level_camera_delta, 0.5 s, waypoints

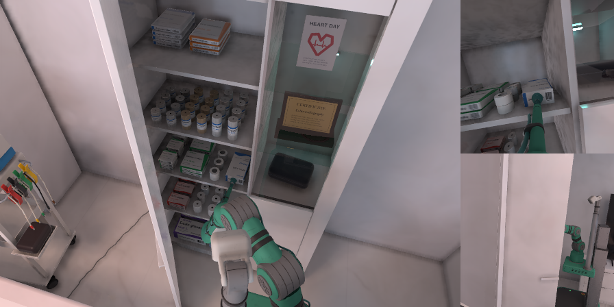R 49 1223 961, 28 7 96, 96 0 -28, 40. Camera 1995, 2 73 68, 100 -3 0

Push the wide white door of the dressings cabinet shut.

R425482315476513511500
